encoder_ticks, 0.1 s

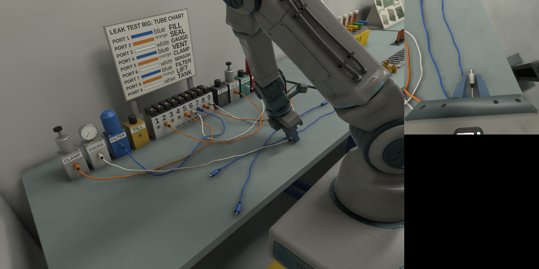R joints -39 38 -57 140 16 20 80, 347 -149 868, -13 -41 -90, -95 31 0, 23. Torso joints 510. Base. Camera -41 506 1353, 68 -51 -52, -65 -75 -12
1607,2480,1403,3641,2235,2280,2962,23,510,0,0,2048

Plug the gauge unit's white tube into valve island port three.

1612,2483,1410,3641,2238,2277,2961,0,510,0,0,2048
